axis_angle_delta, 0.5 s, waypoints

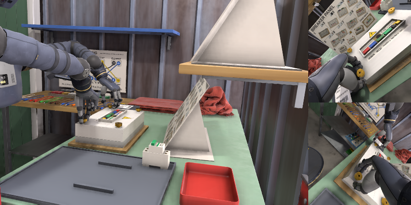R 433 -17 923, 0 -1 -100, -7 100 -1, 33, tips 15 22 124, 23 71 125, 6 71 125, -10 39 64, -21 39 59. L 466 257 921, -2 0 -100, -97 26 2, 34, tips 15 -22 124, 23 -71 125, 6 -71 125, -10 -41 64, -21 -39 58. Base. Camera 774 -968 1192, -8 98 -19, 99 9 5

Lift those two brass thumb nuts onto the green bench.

right position: -0.1 0.0 0.0; rotation: 0.01 0.00 -1.00 32.7; thumb: 0.0 0.0 0.0; index: 0.0 0.0 0.0; middle: 0.0 -0.1 0.0; ring: 0.0 0.1 0.1; little: 0.0 0.0 0.1
left position: 0.2 0.1 0.1; rotation: -0.02 -0.02 -1.00 33.9; thumb: 0.1 -0.1 -0.1; index: 0.0 0.0 0.0; middle: 0.1 0.0 0.0; ring: 0.0 0.0 0.1; little: 0.1 0.0 0.1
base: 0.0 0.0 0.0
